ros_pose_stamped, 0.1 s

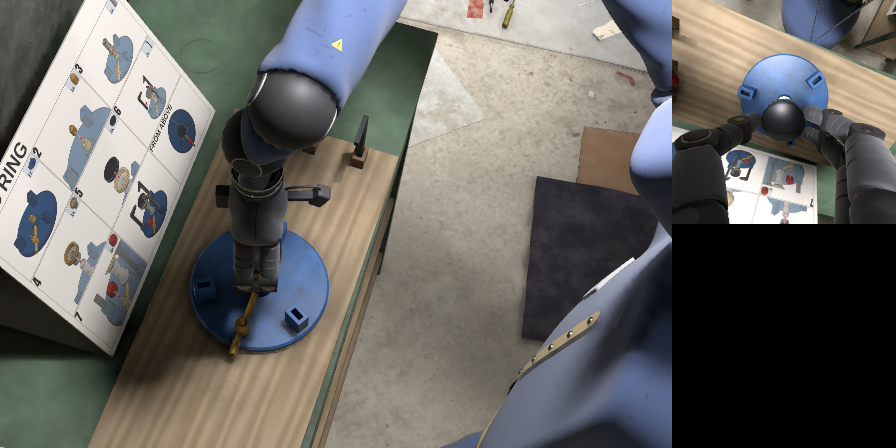R 535 138 134, 0 -1 -100, -61 79 -1, 54, tips 0 -42 176, 15 35 178, -15 35 178. Camera 103 640 1428, 26 -40 -88, -78 -63 6
pose: {position: {x: 0.5346, y: 0.1383, z: 0.1335}, orientation: {x: 0.324, y: -0.946, z: 0.006, w: 0.003}}
gripper: {position: 0.0543}
thumb: {thumb_x: 0.0000, thumb_y: -0.0418, thumb_z: 0.1764}
index: {index_x: 0.0152, index_y: 0.0348, index_z: 0.1777}
middle: {middle_x: -0.0152, middle_y: 0.0352, middle_z: 0.1777}

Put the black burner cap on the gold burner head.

pose: {position: {x: 0.5345, y: 0.1382, z: 0.1334}, orientation: {x: 0.324, y: -0.946, z: 0.007, w: 0.003}}
gripper: {position: 0.0622}
thumb: {thumb_x: 0.0000, thumb_y: -0.0468, thumb_z: 0.1764}
index: {index_x: 0.0152, index_y: 0.0419, index_z: 0.1777}
middle: {middle_x: -0.0152, middle_y: 0.0417, middle_z: 0.1777}
